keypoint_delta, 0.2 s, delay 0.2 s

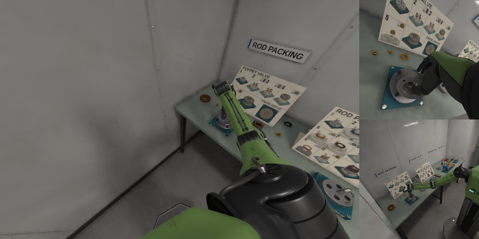R 312 547 556, 0 100 0, 95 0 31, 49, tips 15 15 124, 21 79 126, 4 79 125, -12 80 122. Base. Head -26 49. Camera 685, 0 75 66, 100 0 0

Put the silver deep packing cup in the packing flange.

R500507499495500499503500502t500500500i500500500m500500500r500500500 B500500500
